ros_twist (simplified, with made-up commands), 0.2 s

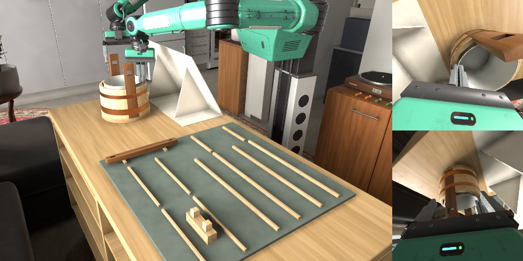R 699 -159 195, 11 51 -85, -98 20 0, 110. L 655 -5 148, 3 -1 -100, 95 -32 4, 3. Base. Camera 953 1207 541, -36 -81 -45, -91 41 0

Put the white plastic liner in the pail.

right_twist: {linear: {x: 0.000, y: 0.000, z: 0.000}, angular: {x: 0.00, y: 0.00, z: 0.00}}
right_gripper: {position: 0.110}
left_twist: {linear: {x: 0.001, y: 0.001, z: -0.001}, angular: {x: 0.00, y: 0.00, z: 0.00}}
left_gripper: {position: 0.018}
cmd_vel: {linear: {x: 0.000, y: 0.000}, angular: {z: 0.00}}
